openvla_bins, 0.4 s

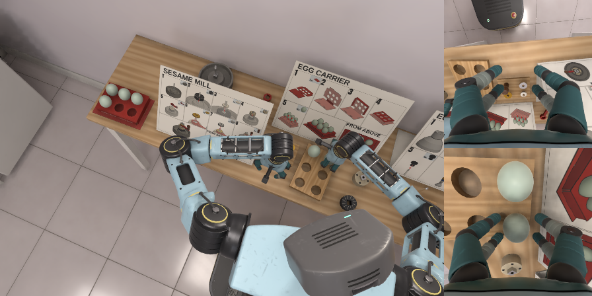R 423 36 1245, 6 21 98, 45 -88 16, 52, tips 19 -35 131, 19 34 131, -19 34 131, -19 -35 131. L 170 69 1129, -1 32 95, -89 -44 14, 49, tips 19 32 131, 19 -33 131, -19 -33 131, -19 33 131. Base. Camera 1235, 0 -33 -95

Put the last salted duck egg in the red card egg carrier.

128 129 129 128 128 128 115 128 130 128 128 126 128 128 126 128 128 130 128 128 128 128 128 128 128 112 128 128 128 128 128 128 128 128 128 128 128 128 128 128 128
